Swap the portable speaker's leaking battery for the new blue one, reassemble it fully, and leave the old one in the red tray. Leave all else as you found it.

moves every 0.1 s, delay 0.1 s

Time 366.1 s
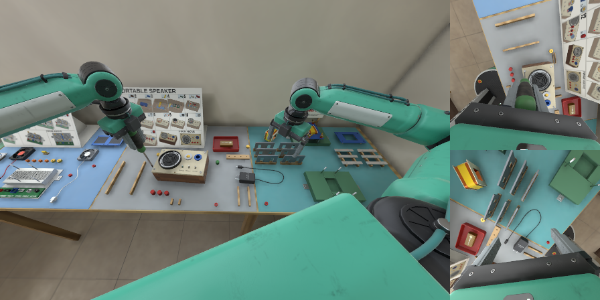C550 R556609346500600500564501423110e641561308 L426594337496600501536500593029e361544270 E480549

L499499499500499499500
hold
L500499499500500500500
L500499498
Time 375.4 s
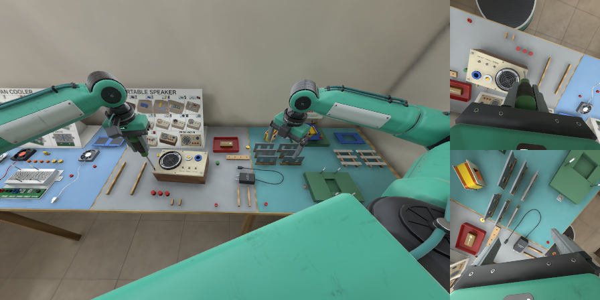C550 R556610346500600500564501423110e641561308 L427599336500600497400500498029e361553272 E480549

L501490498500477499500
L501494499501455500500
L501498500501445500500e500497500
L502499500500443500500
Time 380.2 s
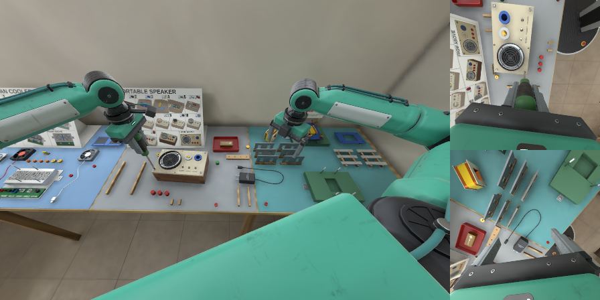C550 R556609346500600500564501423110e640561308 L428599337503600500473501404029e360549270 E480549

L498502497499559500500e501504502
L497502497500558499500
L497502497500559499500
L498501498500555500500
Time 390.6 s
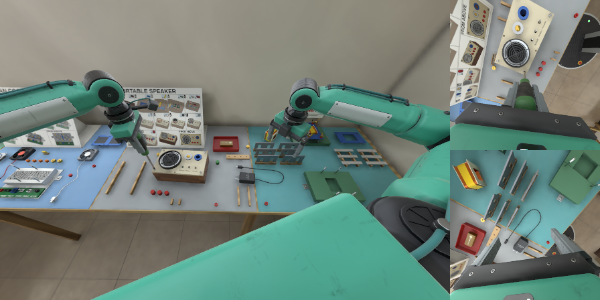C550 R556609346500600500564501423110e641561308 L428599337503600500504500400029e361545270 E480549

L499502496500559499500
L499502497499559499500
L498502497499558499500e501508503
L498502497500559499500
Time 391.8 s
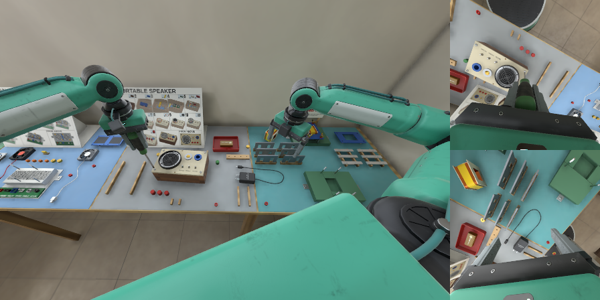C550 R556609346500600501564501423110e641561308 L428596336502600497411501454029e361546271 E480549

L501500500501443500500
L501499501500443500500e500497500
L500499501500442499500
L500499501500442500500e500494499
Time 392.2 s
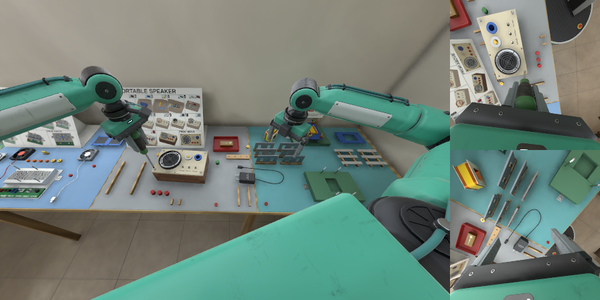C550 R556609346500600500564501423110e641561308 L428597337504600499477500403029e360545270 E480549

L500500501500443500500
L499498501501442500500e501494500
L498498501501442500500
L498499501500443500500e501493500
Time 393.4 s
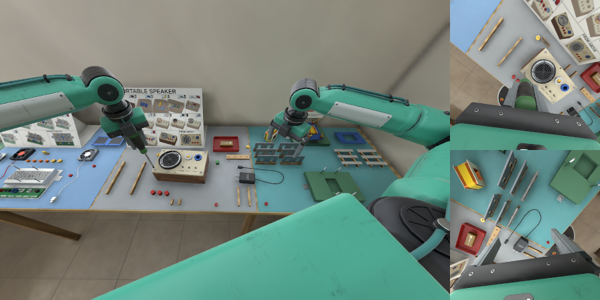C550 R556609346500600500564501423110e641561308 L426597338497600503579500562029e362537269 E480549

L498500496500442499500
L498501496500446500500e503494502
L499500497501466500500
L500498498501488500500
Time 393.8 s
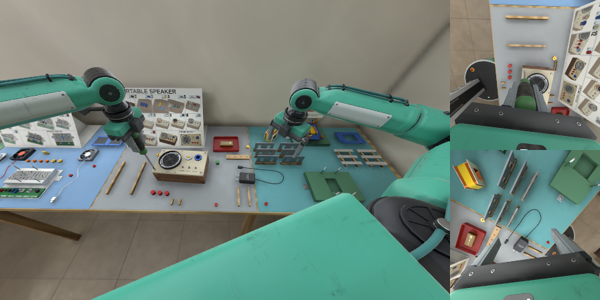C550 R556609346500600500564501423110e641561308 L426597337496600500510500599029e363534270 E480549

hold
L499499499500500500500
hold
L499501499
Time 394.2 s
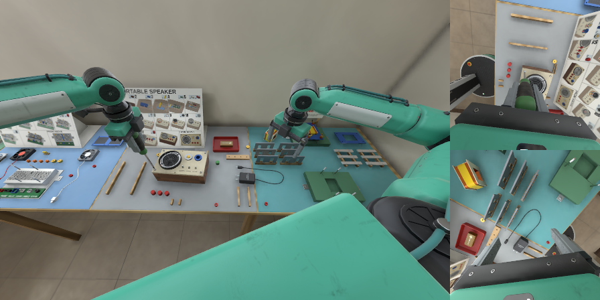C550 R556609346500600500564501423110e641561308 L426597337496600501506500600029e363534269 E480549

L500502498
L500505498
L499507499500504500500
L499505500500524500500
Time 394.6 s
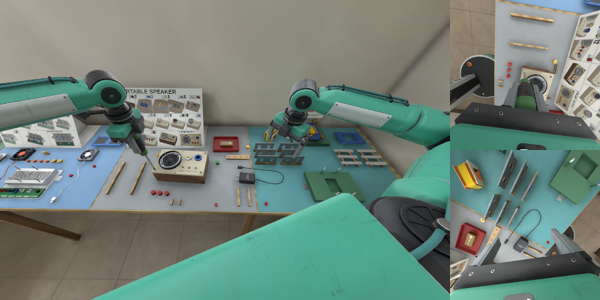C550 R556609346500600500564501423110e641561308 L426599337496600501508500600029e363535270 E480549

L500502500500545500500
L500502501500555500500e499508501
L501502501499558500500
L501502501499559500500e499508501
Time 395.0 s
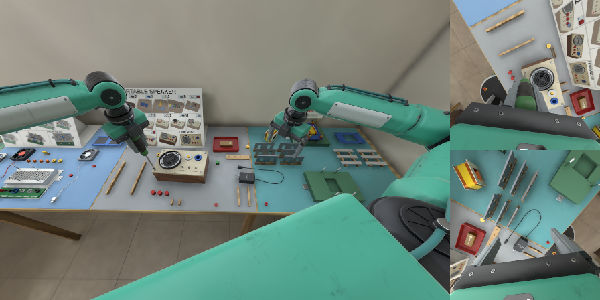C550 R556609346500600500564501423110e641561308 L426599338497600503565500576029e362537270 E480549

L502502500500559500500
L502502499500559500500e498506499
L502502498500558500500
L502502498500558499500
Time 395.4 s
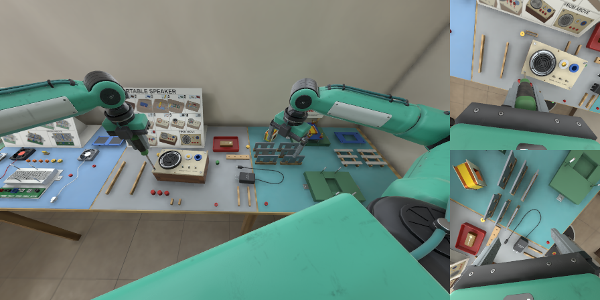C550 R556609346500600500564501423110e640561308 L427599339500600504600500498029e361539270 E480549

L501502498500558499500e498509500
L501502497500558499500
L502502497500558500500
L501502497500559500500e500509502
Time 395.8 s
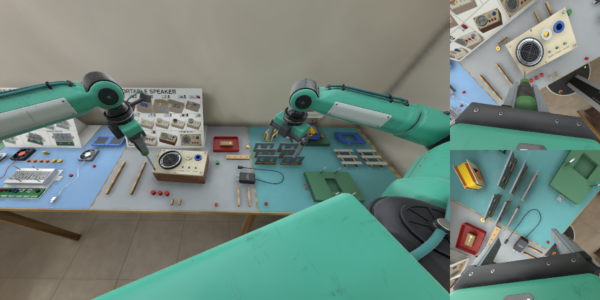C550 R556609346500600500564501423110e641561308 L428599338503600503564500423029e360542269 E480549

L500502497500558500500
L500502496500558499500e500506501
L499502496500558500500e501505502
L499502496500559500500e501505502
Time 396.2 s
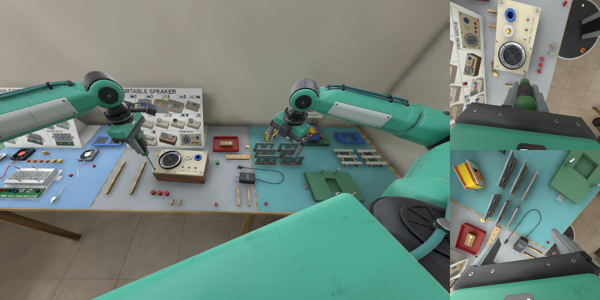C550 R556609346500600500564501423110e641561308 L428599337504600500483500401029e360544270 E480549

L498502497499559500500e501508503
L498502497499559500500
L497502497500559499500e501505502
L497502497500558499500
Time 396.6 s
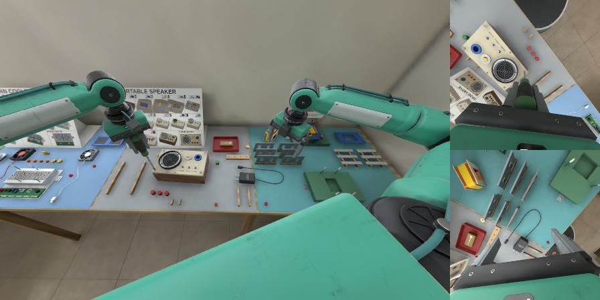C550 R556609346500600500564501423110e640561308 L428599336502600497414500450029e361547271 E480549

L497501498500554500500
L498496498500533500500
L499491498500507500500
L501490498500477500500e501492500
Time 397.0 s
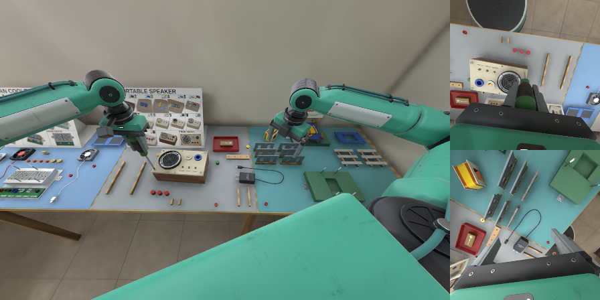C550 R556609346500600500564501423110e641561308 L427598336500600497400500507029e361548271 E480549

L502494499500454500500e501492500
L502498500500445500500e500494499
L501499500500444500500
L501499500501443500500
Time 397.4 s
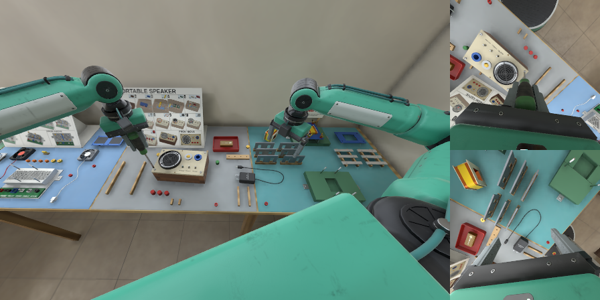C550 R556609346500600500564501423110e641561308 L428596336502600497417500444029e361545270 E480549

L501499500501443500500e499495498
L501499500500442500500
L501499501500442499500
L500500501501443500500e500495499
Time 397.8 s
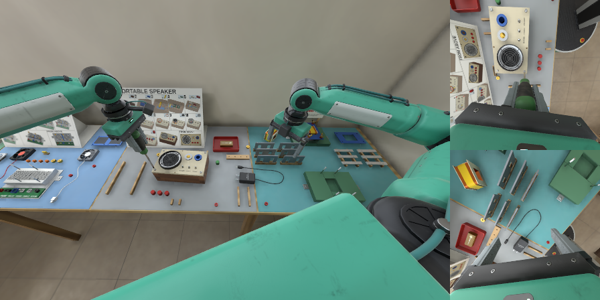C550 R556609346500600500564501423110e641561308 L428597337504600500488500401029e361543270 E480549

L498499501501443500500
L498498501500442500500e501491499
L498499501500442499500
L498499501500443500500
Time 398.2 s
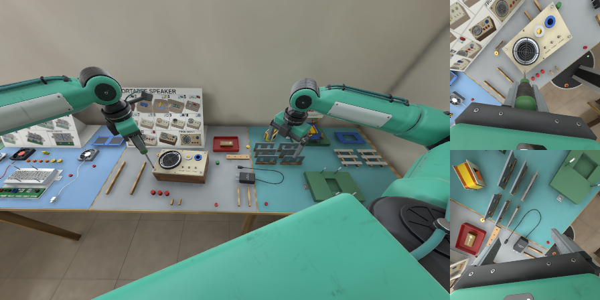C550 R556609346500600500564501423110e641561308 L428597338503600503567500426029e361540269 E480549

L497499500500442500500e502493501
L497499499501443500500
L497499498501443500500e502492500
L497499498500442500500
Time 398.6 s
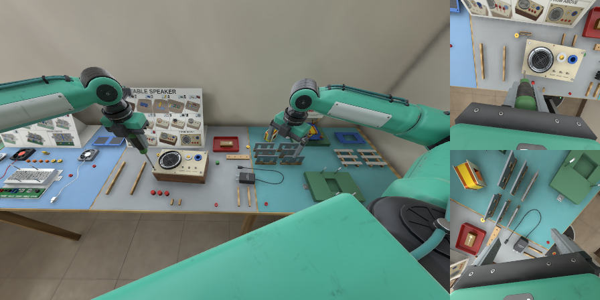C550 R556609346500600500564501423110e641561308 L427597338499600504599500513029e362536269 E480549

L498499498500442499500e503494502
L498500497501443499500
L498500497501443500500e504492502
L498500497500442500500
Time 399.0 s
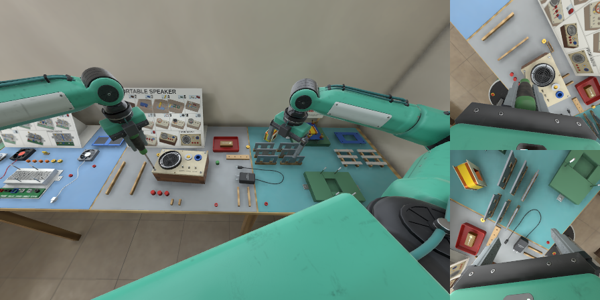C550 R556609346500600500564501423110e641561308 L426597338497600503563500577029e362535269 E480549

L499499497500446500500
L499499497500466500500e502496501
hold
L499499498501498500500
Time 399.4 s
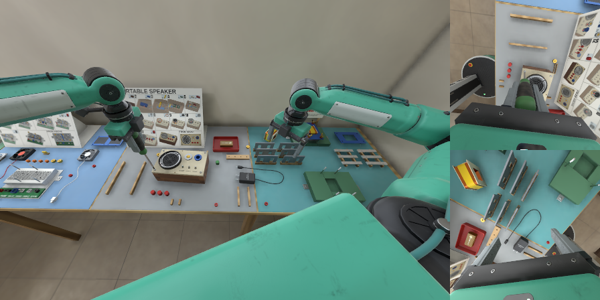C550 R556609346500600500564501423110e641561308 L426597337496600500506500600029e363532269 E480549

hold
L499499499500500500500
L500499499
L500500499
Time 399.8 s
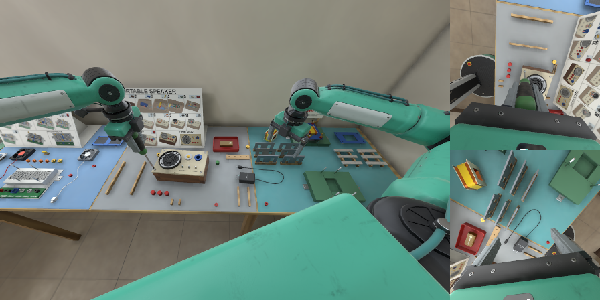C550 R556609346500600500564501423110e641561308 L426597337496600500506500600029e363531269 E480549

L500505498
L499509498
L499507499
hold
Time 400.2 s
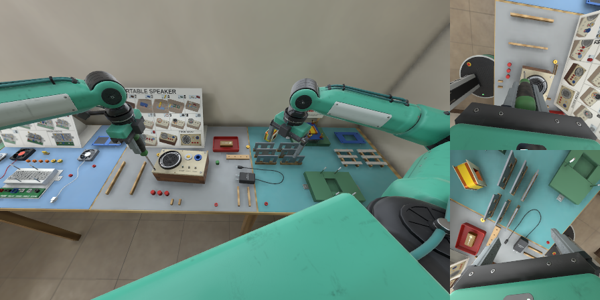C550 R556609346500600500564501423110e641561308 L426599337496600501506500600029e363532270 E480549

hold
hold
L499502500500525500500
L500502501500550500500e499506501
L500502501500559500500
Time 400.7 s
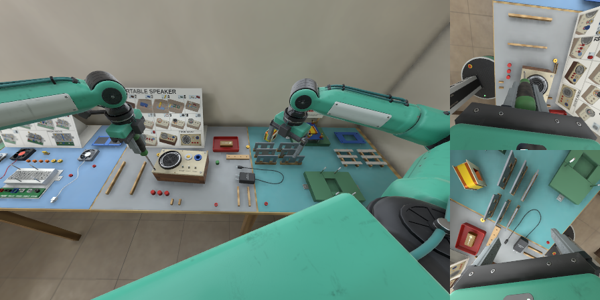C550 R556609346500600500564501423110e640561308 L426599338496600501519500598029e363533270 E480549

L501502501500560500500
L501502500500561500500e498511501
L502502500500561500500
L502502499500560500500e498508500
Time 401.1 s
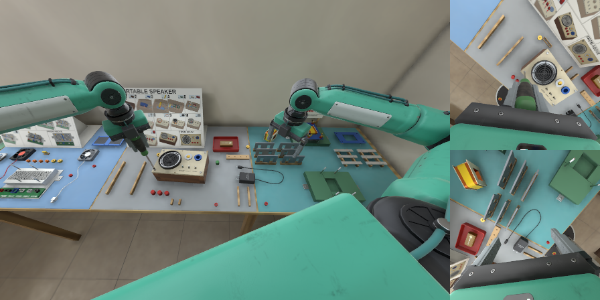C550 R556609346500600500564501423110e640561308 L426599338498600503588500547029e362536270 E480549

L502502499500560500500
L502502498500560500500e498509500
L502502498500561500500
L501502497500560499500e499509501
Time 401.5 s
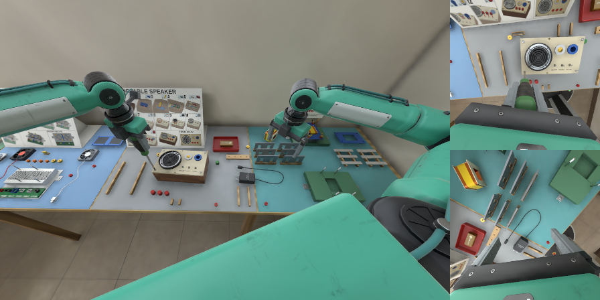C550 R556609346500600500564501423110e640561308 L428599338501600504592501461029e361539269 E480549

L501502497500560499500
L501502497500561500500e500508502
L500502497500559500500
L500502497500549500500
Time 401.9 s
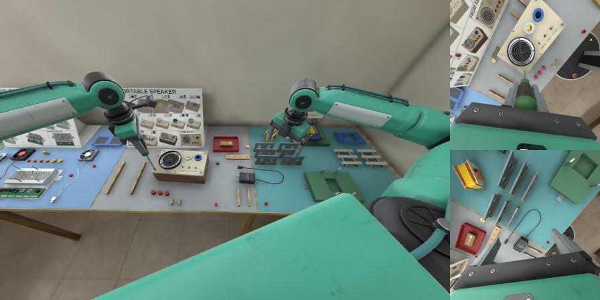C550 R556609346500600500564501423110e641561308 L428599338503600501528501404029e361542270 E480549

L499502497500538499500e500505501
L499502497500533499500
L499502497500531500500
L499502498500531500500
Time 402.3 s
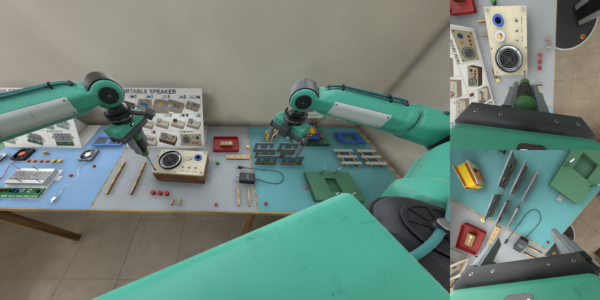C550 R556609346500600500564501423110e641561308 L428599337504600499461500408029e360545270 E480549

L499502498500532500500e502503503
L499502498500532500500
L499502498500530500500
L499502498500523499500
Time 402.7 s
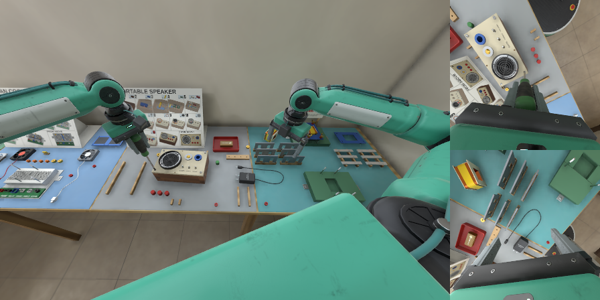C550 R556609346500600500564501423110e640561308 L428600337502600498429500430029e361545271 E480549

L499502498500516499500
L499502498500513500500
L499502498500512500500
L499502498500512500500e501500501
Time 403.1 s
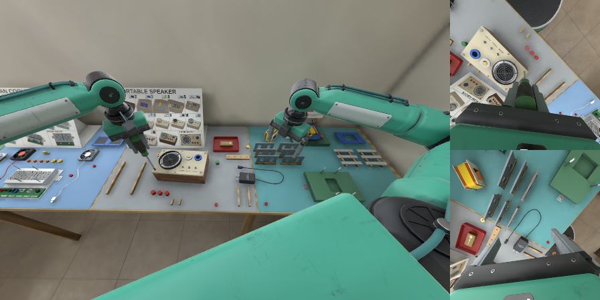C550 R556609346500600500564501423110e641561308 L428600336502600497413500451029e361546271 E480549

L500499499500498500500
L500499499500493500500
hold
hold
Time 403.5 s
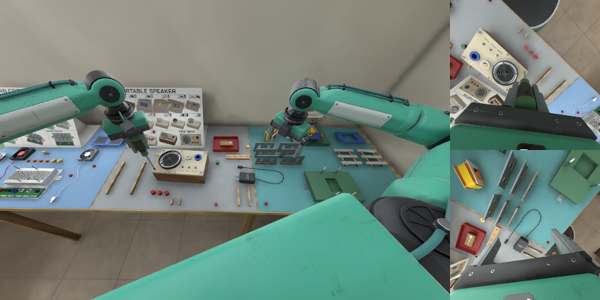C550 R556609346500600500564501423110e641561308 L428599336502600497412500452029e361545271 E480549

hold
L499490499
L500482499500496500500
L505484499500476500500
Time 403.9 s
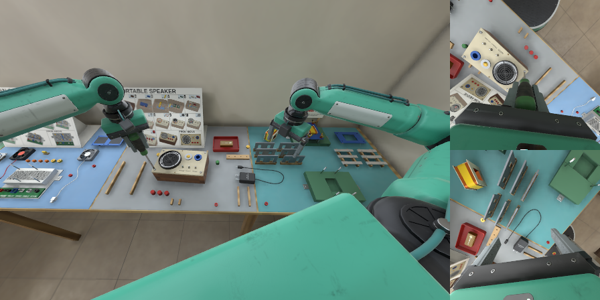C550 R556609346500600500564501423110e641561308 L428597336502600497413500452029e361545270 E480549

L512492499501454500500
L521497499501443500500e508494509
L529499498501441499500e513489513
L536499498500442499500e517489517
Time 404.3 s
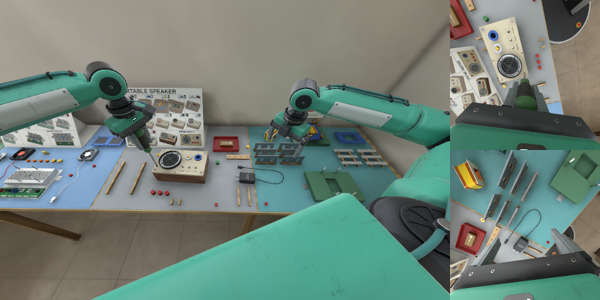C550 R556609346500600500564501423110e641561308 L435594336503600499462500407029e363542272 E480549

L541498498500442499500e521491521
L544499497500441500500e525488523
L545499497500441500500e528486523
L544498497501441499500e530485522
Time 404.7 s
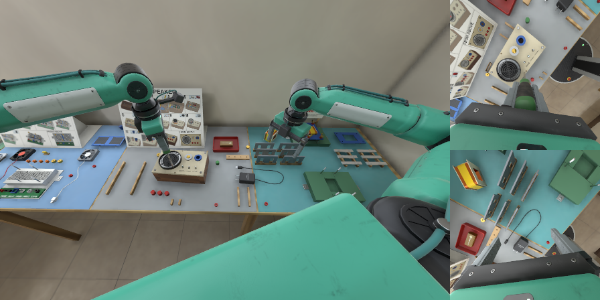C550 R556609346500600500564501423110e641561308 L452594336503600502546500411029e371537280 E480549

L541499497501441499500e532485521
L537498496500441499500e531485518
L531499496500441499500e529486515
L523499497501441500500e524487511
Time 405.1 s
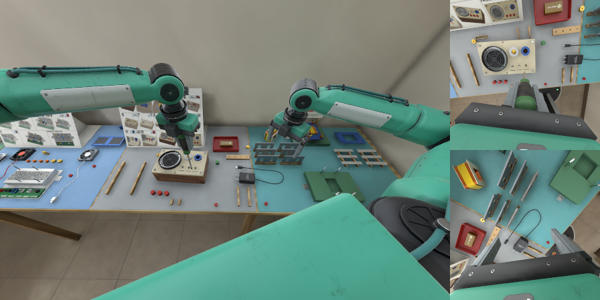C550 R555609346500600500564501423110e640561308 L470594335501600504598500479029e385530289 E480549

L515499497501442500500e519487507
L506499497501441499500e512487502
L500499497500445499500e508489500
L498499498500465499500
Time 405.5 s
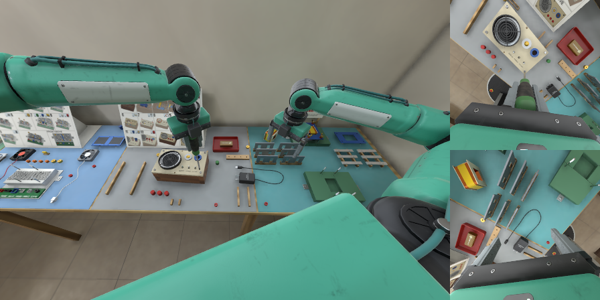C550 R555609346500600500564501423110e640561308 L475594334497600503579500561029e393523292 E480549

hold
hold
hold
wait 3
L500503497500484500500
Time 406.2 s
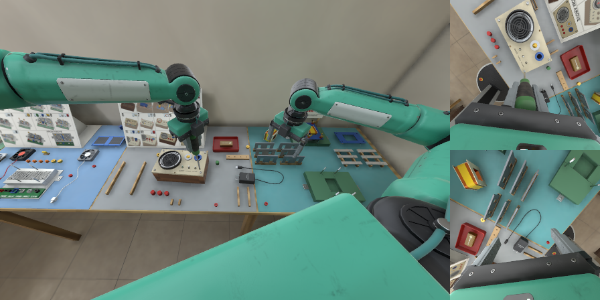C550 R555609346500600500564501423110e640561308 L475594334497600502565500576029e394522292 E480549

L500507496500469501500e507495502
L500507496500464501500e508493501
L500505497501466500500e505494500
L499506498501479499500
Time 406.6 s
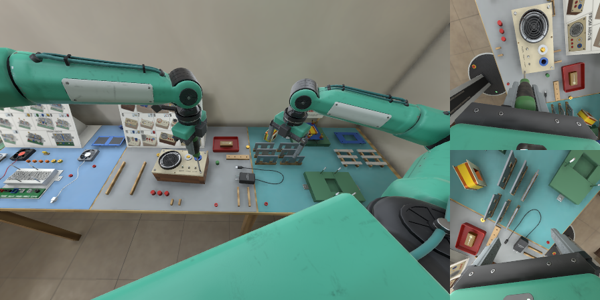C550 R555609346500600500564501423110e640561308 L475597333496600501534501594029e396520292 E480549

L498506499500497500500
L499505500500522500500
L500502500500544500500
L501503501500554500500e496515504
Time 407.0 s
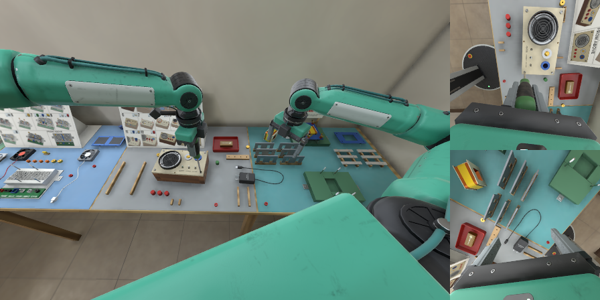C550 R555609346500600501564501423110e640561308 L475599333496600501529500596029e396521292 E480549

L501503501499556500500
L501503500499557500500
L501503500500556500500e494515502
L502503499500557500500
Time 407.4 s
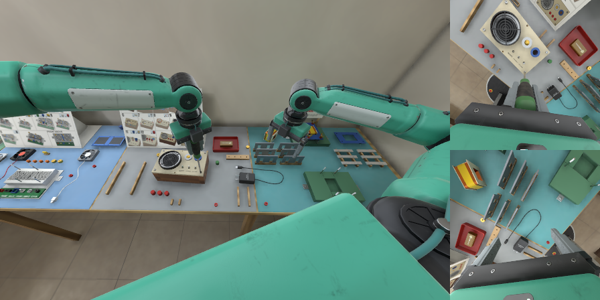C550 R555610346500600500564501423110e640561308 L476599334498600503590501544029e393527294 E480549

L502503499500557500500
L502503499499557500500e496514502
L501503498499557500500
L501503497500557500500
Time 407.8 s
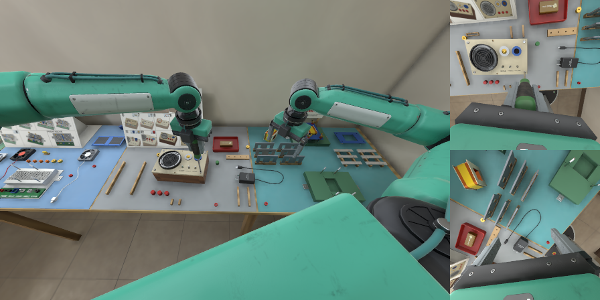C550 R555609346500600500564501423110e640561308 L477599334500600504593501463029e392531294 E480549

L501503497500557500500e497514502
L501503497499557500500
L500503497499557500500
L500503496500557500500e498513502
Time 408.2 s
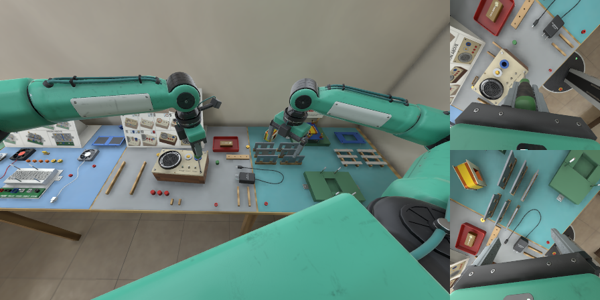C550 R555609346500600500564501423110e640561308 L478598333503600502535501406029e390536295 E480549

L499503496500557499500e500510502
L499503497499557500500e499511502
L498503497499557500500
L498503497500557500500
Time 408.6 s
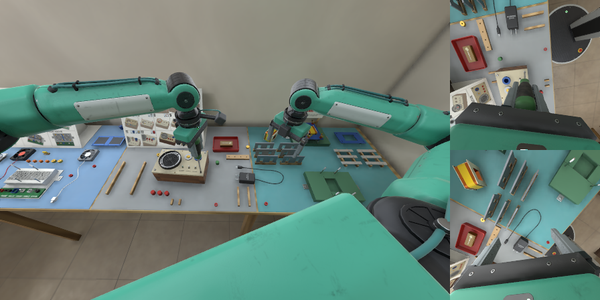C550 R555609346500600500564501423110e640561308 L478599332503600499454500411029e390540295 E480549

L498503497500557500500e501509502
L497503498500557500500
L497503498499557500500
L497503499499557500500e502507502
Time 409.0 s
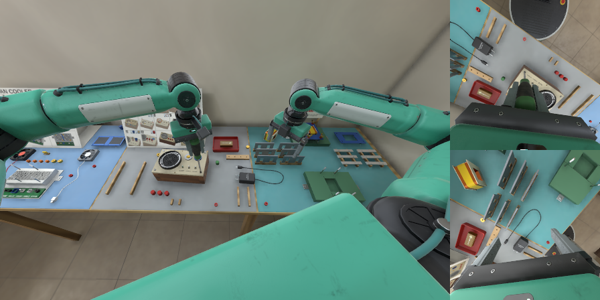C550 R555609346500600500564501423110e640561308 L477599332501600497403500474029e390544296 E480549

L497502499500554500500
L498496499500533500500
L499491499500507500500
L501491498500477500500
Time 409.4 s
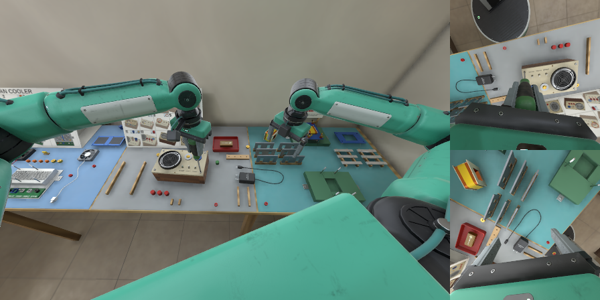C550 R555609346500600500564501423110e640561308 L476598332498600497409500542029e390545296 E480549

L502495498501455500500e500492499
L502498498501445500500e498492498
L501499499501443499500
L501499500500443499500e498495498
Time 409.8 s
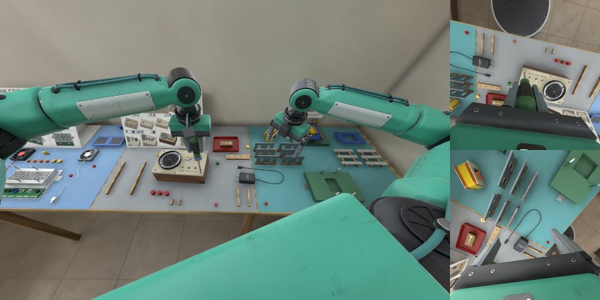C550 R555609346500600500564501423110e640561308 L477596331500600497401500489029e390542296 E480549

L501499500500443499500
L501499500500442500500e502490499
L501499500500442500500
L501498501501442500500e502489499
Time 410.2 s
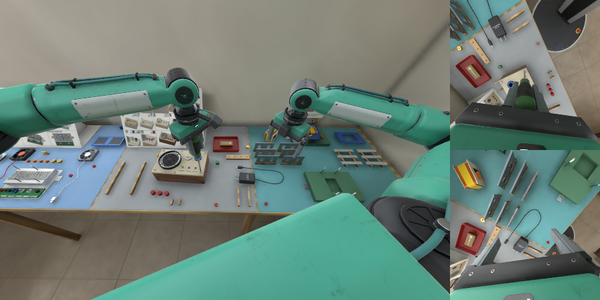C550 R555609346500600500564501423110e640561308 L477596332503600498444500417029e390539295 E480549

L500499501501442500500
L499499501500442500500e502488498
L498499501500443499500
L498498501501442499500e503487498
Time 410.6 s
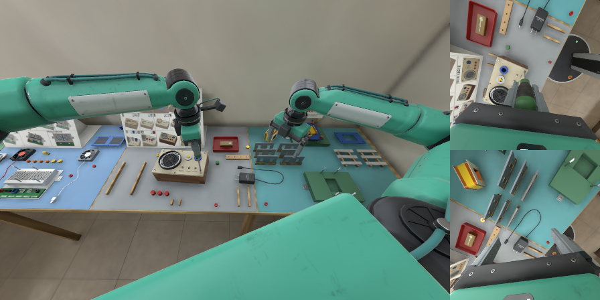C550 R555609346500600500564501423110e640561308 L478596333503600501526500403029e390534294 E480549

L498499500501442500500
L498499500500443500500e505487499
L497499500500442500500
L497498499500443500500e506488499
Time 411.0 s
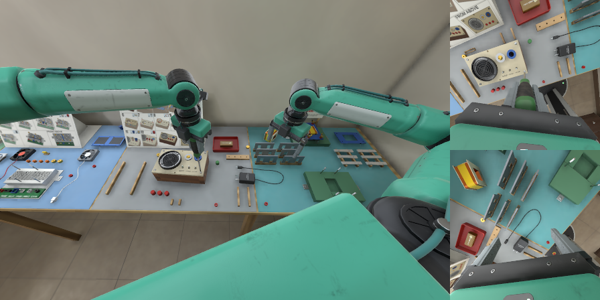C550 R555609346500600500564501423110e640561308 L477597334501600504590501457029e392529293 E480549

L497499498501443499500e506486498
L497500498501442499500
L497499497501442500500e507486498
L497500497500443500500
